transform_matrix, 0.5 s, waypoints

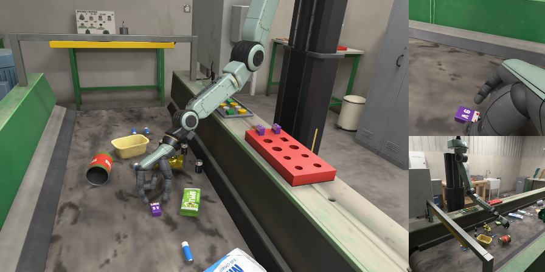R 573 305 42, 0 50 -87, 100 0 0, 22, tips 20 28 149, 20 85 150, 8 53 89, -13 48 79. Base. Camera 681 1051 590, -30 -86 -41, -95 30 5
matrix: 0.000 1.000 0.003 0.573 0.866 -0.002 0.499 0.305 0.499 0.003 -0.866 0.042; gripper: 0.022; thumb: 0.020 0.028 0.149; index: 0.020 0.085 0.150; middle: 0.008 0.053 0.089; ring: -0.013 0.048 0.079
base: 0.000 0.000 0.000

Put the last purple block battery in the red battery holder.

matrix: -0.001 1.000 0.003 0.574 0.867 -0.001 0.499 0.305 0.499 0.003 -0.867 0.017; gripper: 0.021; middle: 0.008 0.052 0.089; ring: -0.014 0.049 0.079
